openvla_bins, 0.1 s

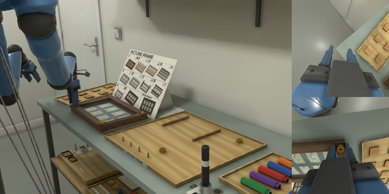R -368 25 1780, 6 95 31, -62 -21 76, 33. L -631 -101 1965, 20 60 77, 96 4 -28, 46. Base. Camera 1470, -5 -95 -31

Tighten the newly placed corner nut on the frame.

127 128 129 127 111 123 88 128 128 128 128 128 128 125 128 128 128
